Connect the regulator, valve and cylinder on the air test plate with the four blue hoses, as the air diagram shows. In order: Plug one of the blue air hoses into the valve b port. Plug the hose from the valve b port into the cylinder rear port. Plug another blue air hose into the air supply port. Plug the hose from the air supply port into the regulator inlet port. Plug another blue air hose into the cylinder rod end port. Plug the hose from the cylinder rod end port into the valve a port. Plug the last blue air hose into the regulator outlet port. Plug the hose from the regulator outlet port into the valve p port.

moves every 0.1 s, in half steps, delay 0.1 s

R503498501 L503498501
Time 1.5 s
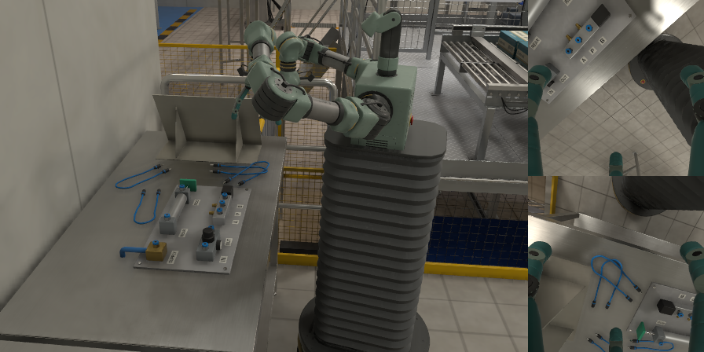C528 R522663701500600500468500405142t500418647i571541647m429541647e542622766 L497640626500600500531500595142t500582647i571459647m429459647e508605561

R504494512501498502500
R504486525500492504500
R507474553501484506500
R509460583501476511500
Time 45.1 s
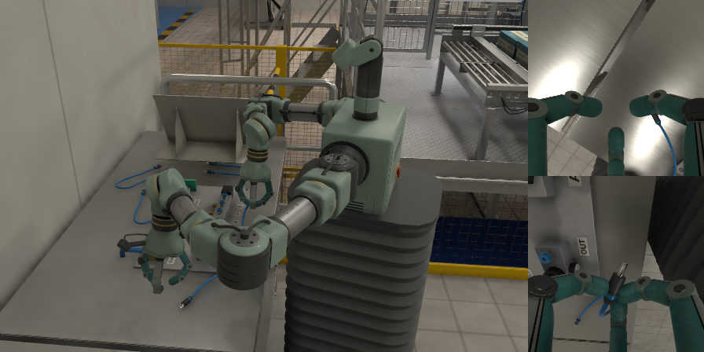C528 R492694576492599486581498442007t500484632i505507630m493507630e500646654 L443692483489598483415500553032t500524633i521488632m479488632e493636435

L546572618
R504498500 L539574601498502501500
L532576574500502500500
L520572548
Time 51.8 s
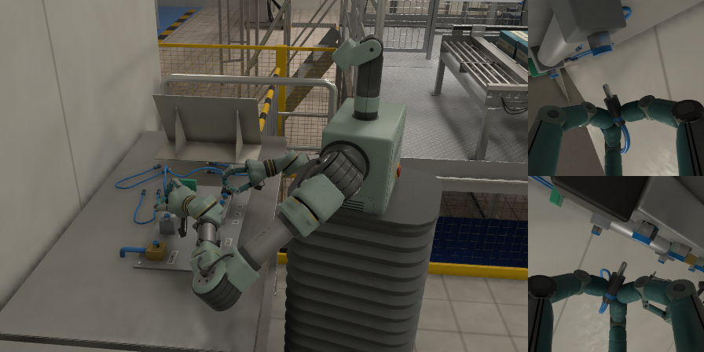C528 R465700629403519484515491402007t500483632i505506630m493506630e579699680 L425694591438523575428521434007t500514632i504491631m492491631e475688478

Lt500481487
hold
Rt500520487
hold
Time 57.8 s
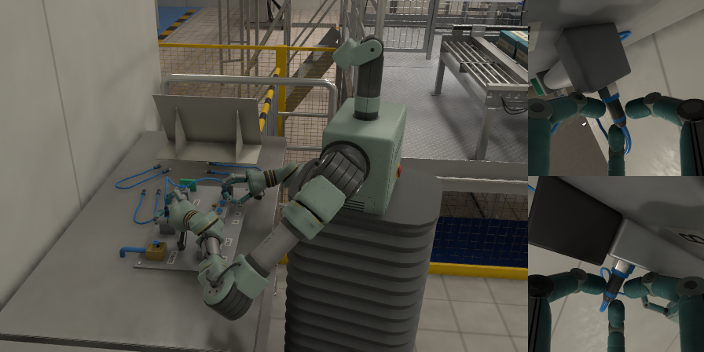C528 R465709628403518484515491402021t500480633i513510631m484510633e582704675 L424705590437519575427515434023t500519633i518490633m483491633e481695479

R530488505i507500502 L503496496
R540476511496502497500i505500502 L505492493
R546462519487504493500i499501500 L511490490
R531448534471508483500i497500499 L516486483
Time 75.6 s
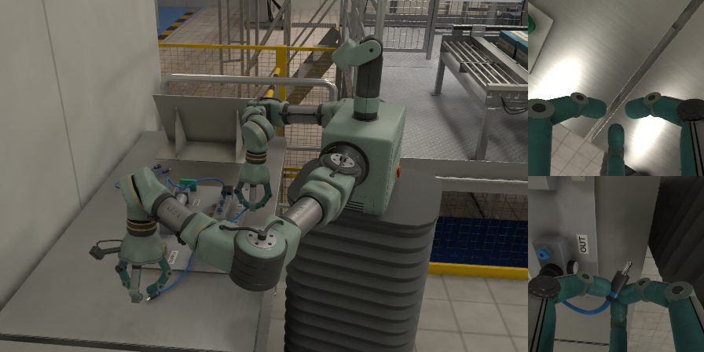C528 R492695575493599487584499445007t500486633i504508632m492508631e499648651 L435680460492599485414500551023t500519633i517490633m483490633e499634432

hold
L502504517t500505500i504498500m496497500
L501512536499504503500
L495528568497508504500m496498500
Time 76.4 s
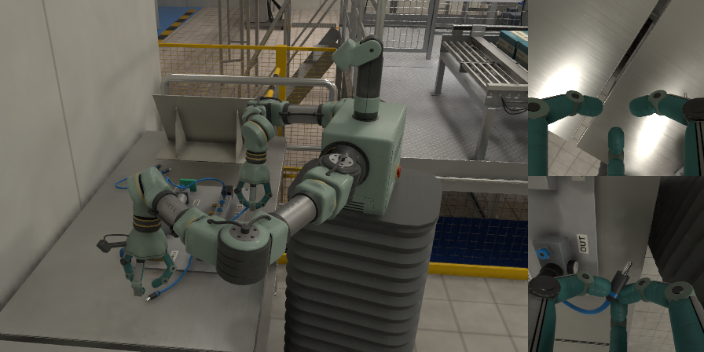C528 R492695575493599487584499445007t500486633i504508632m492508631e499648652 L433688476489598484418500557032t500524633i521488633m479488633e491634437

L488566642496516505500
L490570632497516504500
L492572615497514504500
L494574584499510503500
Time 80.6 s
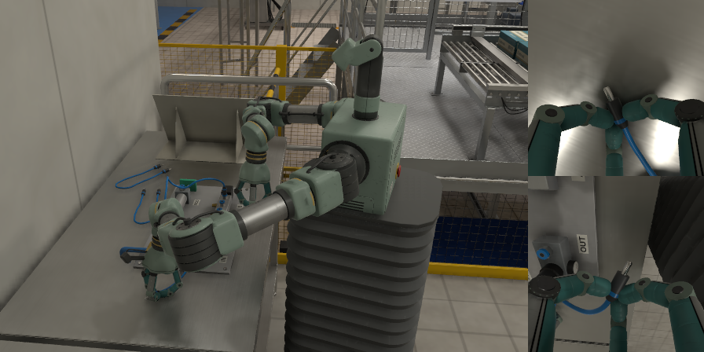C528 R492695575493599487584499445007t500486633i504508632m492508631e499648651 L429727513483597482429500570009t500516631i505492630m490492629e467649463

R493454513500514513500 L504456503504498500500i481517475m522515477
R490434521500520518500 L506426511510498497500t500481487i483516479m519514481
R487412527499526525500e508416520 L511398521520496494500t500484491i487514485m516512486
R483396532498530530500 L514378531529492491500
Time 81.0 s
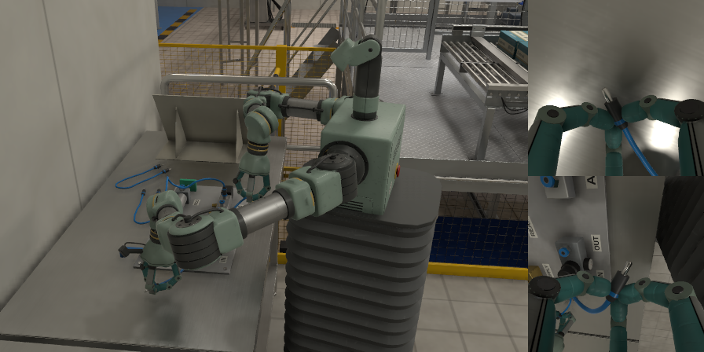C528 R489687577483598488578506438007t500486633i504508632m492508631e499640653 L429719514484598486428498569008t500515630i503492630m491492629e468646461

R479390533497532533500 L516364539538488487500t500483489i485515482m517513483
R474390536495532534500e519430515 L519358544543486482500t500481487i483517478m519515480e514444479
R468402543493532535500e535422533 L520360551545486479500t500479485i481518474m522516476e511448487
R461418552492532536500t500520485i482483478m519485480e540440542 L522370560545488479500t500478484i480518473m523517475
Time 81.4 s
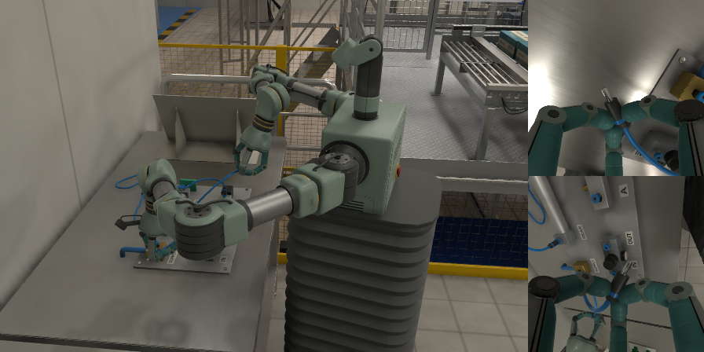C528 R484667583461592492562519424007t500486633i504509632m492508631e502622657 L432696521492599508422489562008t500515631i503492630m491492630e471636456

R451440566490532537500e546464553 L527390578546488476500m523516474
R442458575489530535500t500519486i483484480m518486482e538514559 L534412595546488476500i480518472
R434478586487530536500e536550565 L539438615543488475500
R426492592485528537500e537578567 L542458629543488473500
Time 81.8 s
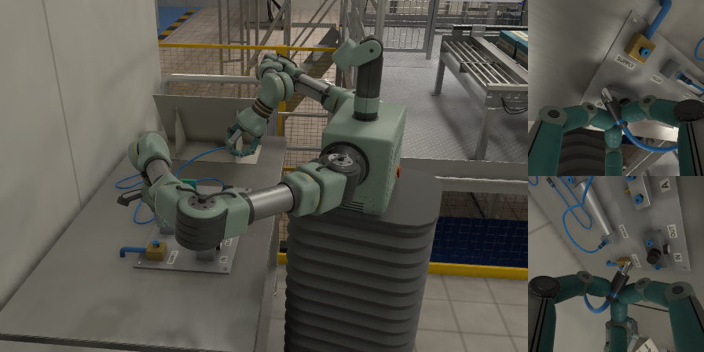C528 R474657595441581496541526412007t500486633i504508632m492508631e510615665 L437677536505593536416484552007t500514631i503492630m491492630e471630456

R425500593484528538500t500520485i482483478m519485480e539596566 L547470638543488473500
R425500593484526538500t500522482i479482474m521484476e540612560 L549474641543488471500
R426502592482526539500t500524481i478481471m523483473 L550474641542490472500
R426504592482524539500t500525479i477480469m524482471 L550474639543490471500
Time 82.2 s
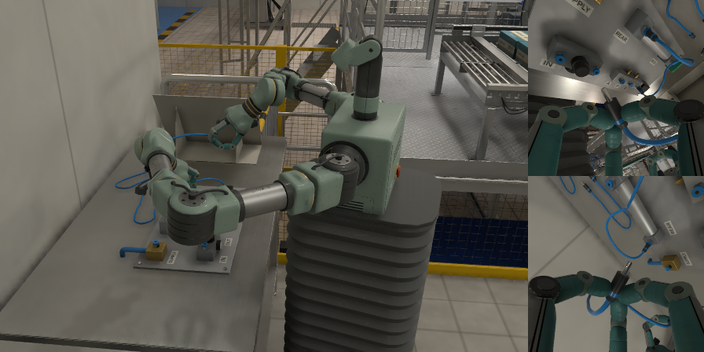C528 R461656609426567499522524405007t500486633i504508631m492508631e517630677 L444672559515582556411486543007t500514631i503492630m491492630e466632462

R428514591480522540500 L550474641542492472500
R432526587481522541500 L549474641542492469500e467550571
R438546580479520542500 L548468640542494467500e468550577
R444560570479518542500 L545462634542494467500e473556582
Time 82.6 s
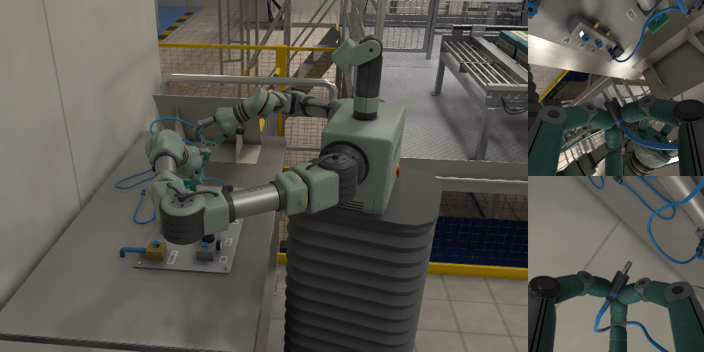C528 R446659628411546505501513401007t500486633i504508631m492508631e526651684 L454666588526558577406495535007t500514631i503492630m491492630e460639473

R455566557479514538500 L543456622540496468500e477558582
R464562543482510534500 L539452606536496470500e482554579
R475548529486508525500 L530458579530498475500e488544565
R483532520491504518500 L520468552520500483500
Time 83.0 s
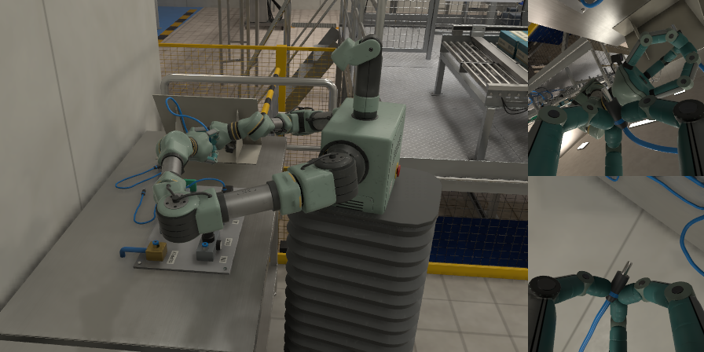C528 R437670638404526509491500400007t500486633i504508631m492508631e536670685 L461658610533533589406506533007t500514631i503492630m491492630e456648487

R491514509494502510500t500524480i478481471m523483473 L511480526512500492500
Rt500521484i481483477m520485479 Lt500482488i483517477m520515478
Rt500519486i483484480m518486482 L504496500502498499500t500485491i487515482m516513483
hold
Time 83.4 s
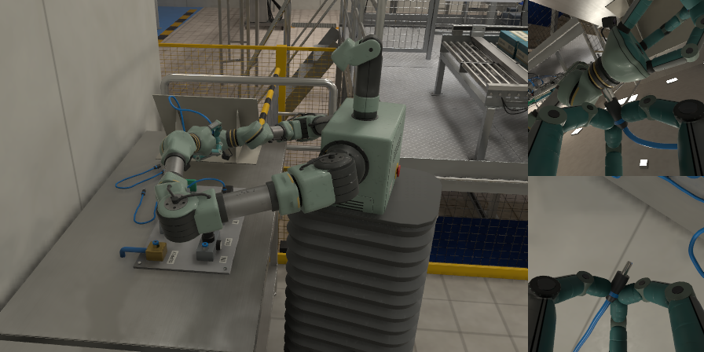C528 R435673640403521509490496401007t500486633i504508631m492508631e540675685 L463654615535525590406509533007t500514631i503492630m491492630e455651493

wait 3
R504498498
L501500497
hold
hold
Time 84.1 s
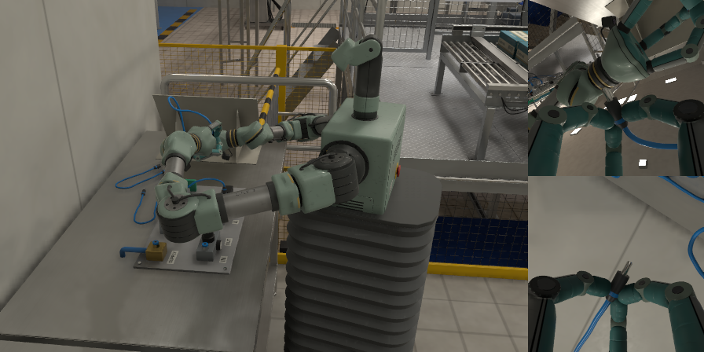C528 R435674640403521509490496401007t500486633i504508632m492508631e540675685 L463655615534525591406509533007t500515631i503492630m491492630e455652493

L504496498
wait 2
B500500502
Lt500485491i487515482m516514482 B500497510
B499493522
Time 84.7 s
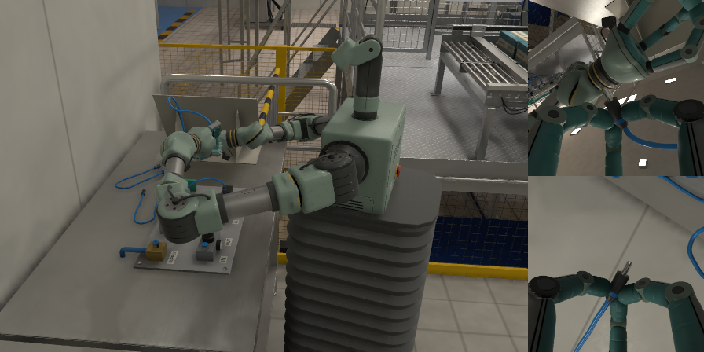C528 R435674640403521509490496401007t500486633i504508632m492508631e540675684 L463655614534525591406509533007t500515631i503492630m491492630e455652492

B499489534
B499486545
B498483554
B498480563
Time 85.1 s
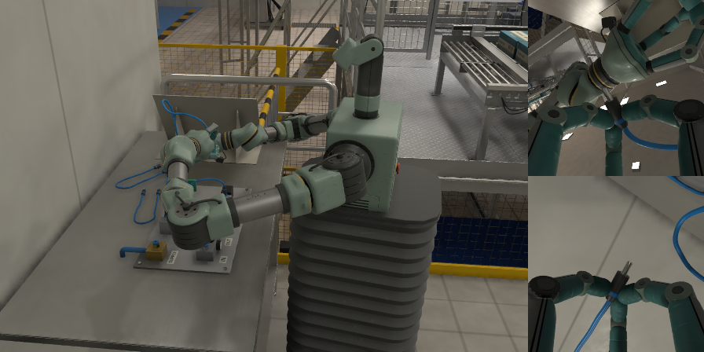C528 R430674630402521500499496400007t500486633i504508632m492508631e530675685 L460655607525525594403509524007t500515631i503492630m491492630e463652486

B498478570
B499477575
R502498499 B499476578
B499475580
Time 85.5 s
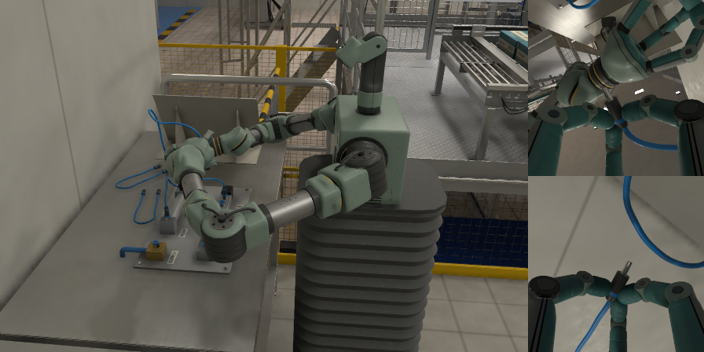C528 R423674612404521483516496401007t500486633i504508632m492508631e509675682 L456655595509525597401509507007t500515631i503492630m491492630e484652474

B498474580
B498475578
B498477575
B499479569
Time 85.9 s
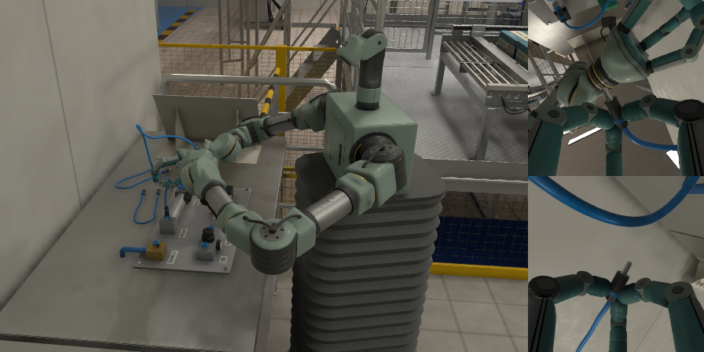C528 R418674583411521459541496409007t500486633i504508632m492508631e486676674 L455655575484525596402509481007t500515631i503492630m491492630e510652466

B499480562
B499483553
B498486544
B499490533
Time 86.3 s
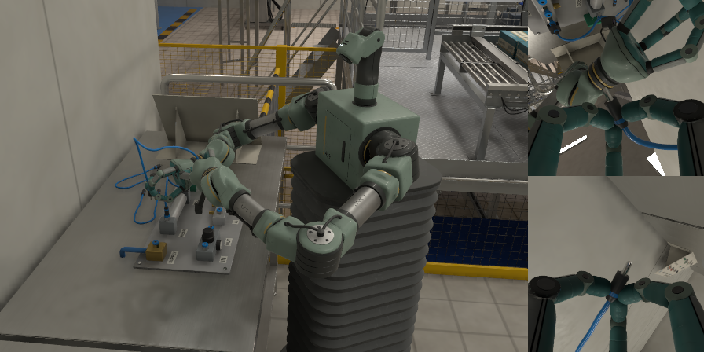C528 R419674563420521444556496417007t500486633i504508632m492508631e469676664 L457655562468525591407509465007t500515631i503492630m491492630e531652463

B499493521
B500497509
hold
Lt500485492i487516481m516514481
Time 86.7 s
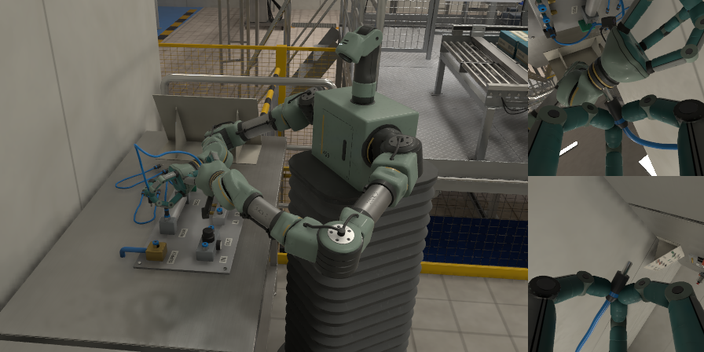C528 R421674554425521438563496423007t500486633i504508632m492508631e464676659 L459655555460525588410509457007t500515631i503492630m491492630e540652464

hold
hold
hold
hold
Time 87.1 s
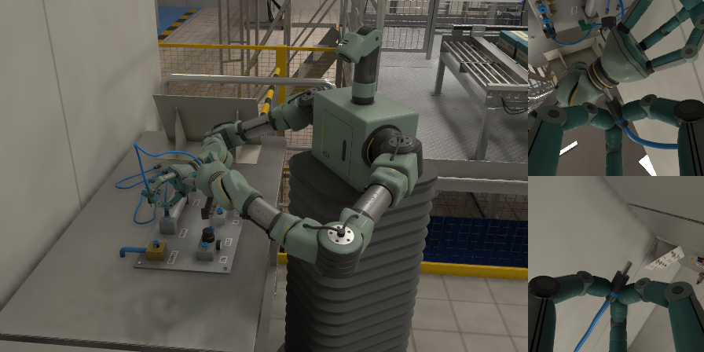C528 R421674554425521438563496422007t500486633i504508632m492508631e464676659 L459655555460525588410509457007t500515632i503492630m491492630e539652464

hold
R503508501 L503514501
R503520501 L501534502501500502500
R504538503 L502570504502500504500
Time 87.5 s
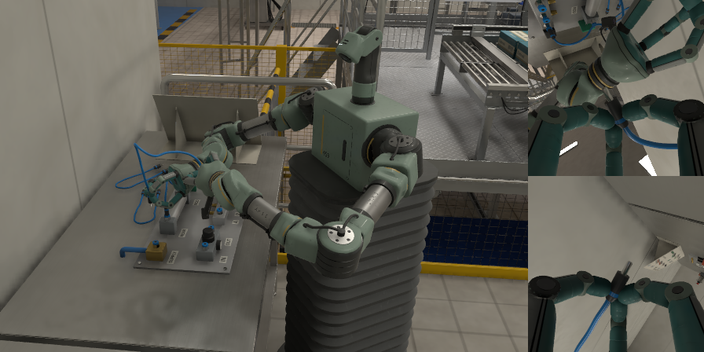C528 R421674554425521438563496422007t500486633i504508632m492508631e464676659 L459655555460525588410509457007t500515632i503492630m491492630e539652464

R504552503 L500598504501502506500e509582518
R504564503 L501622506502502508500e514600527
R502572504503500501500 L501630506502502508500e517602532
R504570503 L501626506501500506500
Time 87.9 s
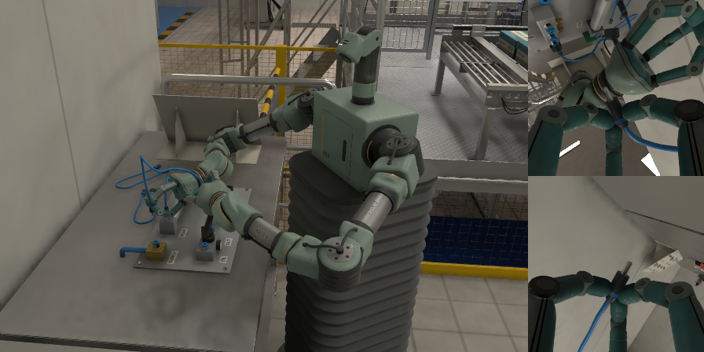C528 R421683554425521438563496422007t500486633i504508632m492508631e467681660 L458671556460523589410506458007t500515632i503492630m491492630e541665466

R504566503 L502612504
R504554503 L502592504
R504542503 L503572501501500502500
R503528501 L503550501
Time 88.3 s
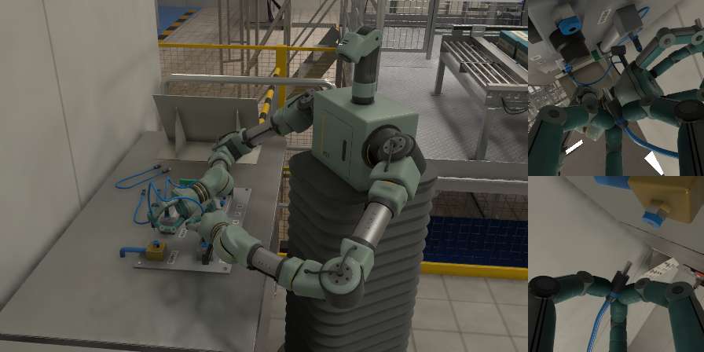C528 R421694554425521438563497422007t500486633i504508632m492508631e470686661 L458690556460521589409504458007t500515632i503492630m491492630e545681472

R503520501 L503532501
L501516502
hold
hold
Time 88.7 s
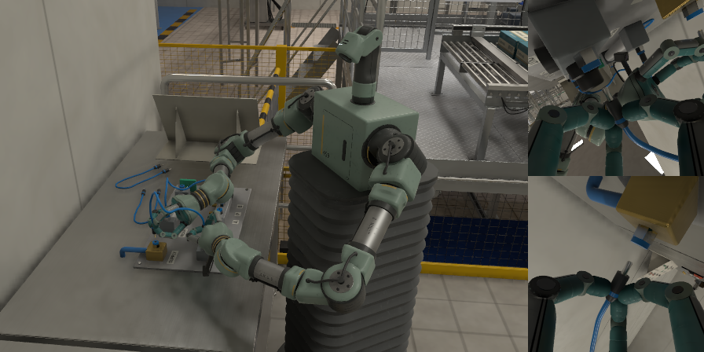C528 R421700555425521438563497422007t500486633i504508632m492508631e472688661 L458700556460520589409504458007t500515632i503492630m491492630e546686475

Li488516482m516514481
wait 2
R503502501 L504502498
R503506501 L504508498
R503512501498500501500 L504514498
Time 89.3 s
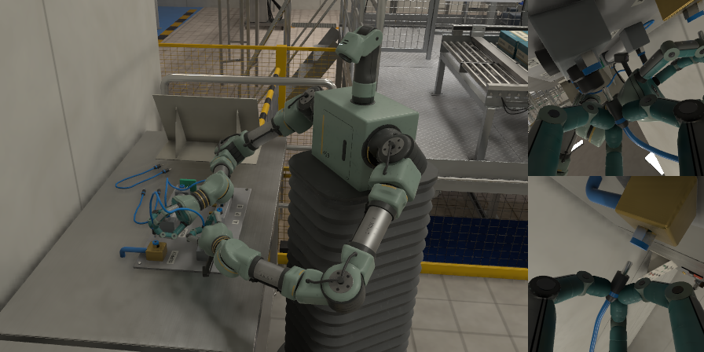C528 R421700555425521438563497422007t500486633i504508632m492508631e472689661 L458700557460521589409504458007t500515632i503492630m491492630e546686475

R503514501 L504516500e503520514
R503518501 L503518501e505524518
R503516501 L503518501499500498500e503524519
R503516501 L503514501
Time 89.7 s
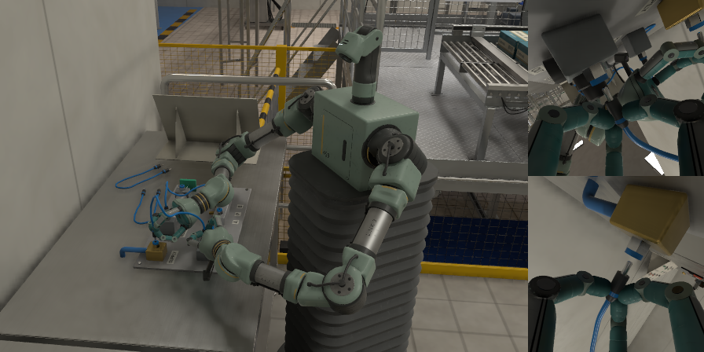C528 R421702555424520438563497422007t500486633i504508632m492508631e473690661 L458703556460521589409504458007t500515632i503492630m491492630e547689477

R501512502 L503512501
hold
Rt500522484i481482476m520485478 Lt499482489i486517480m519516478
Rt500523481i479481472m523484474 Lt499480487i484518476m521517474
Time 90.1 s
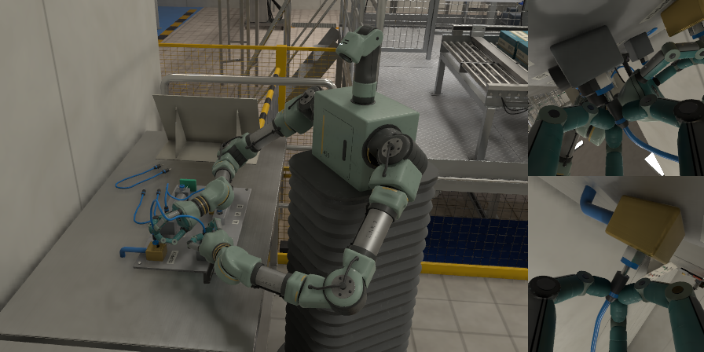C528 R421705555424520438563497422007t500486633i504508631m492508631e474691661 L458706556460521589409504458007t500515632i503492630m491492630e548692478

Rt500525479i477480469m525482471 Lt499478484i482519472m522518470
Lm523518471
R503504501 L503504501t499478485
R503512501 L503510501t499479486i482519473
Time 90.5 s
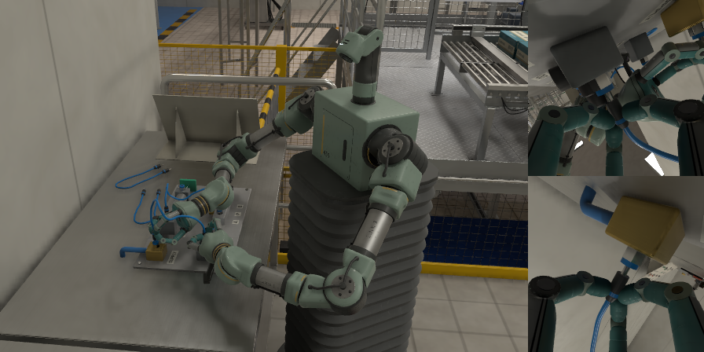C528 R421705555424520438563497422007t500486633i503508631m492508631e474691661 L458706556460521589409504458007t500515631i503492630m491492630e548692478

R503520501 L503518501
R504526500 L503524501
R504530500501500497500 L503526501
R505530502 L503528501
